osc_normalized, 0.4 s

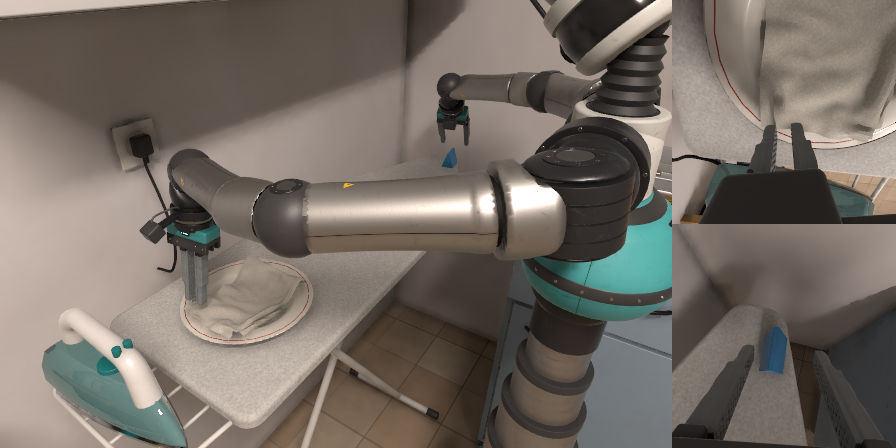R 454 -632 970, 9 -56 -82, -99 -17 1, 60. L 549 287 940, 4 15 -99, -98 -19 -7, 14. Camera -26 641 1435, 52 -70 -50, -81 -58 -3

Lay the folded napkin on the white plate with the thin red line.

[0.000, 0.000, 0.000, 0.000, 0.000, 0.000, -0.49, -0.169, -0.031, 0.089, -0.134, 0.070, -0.158, 0.65]
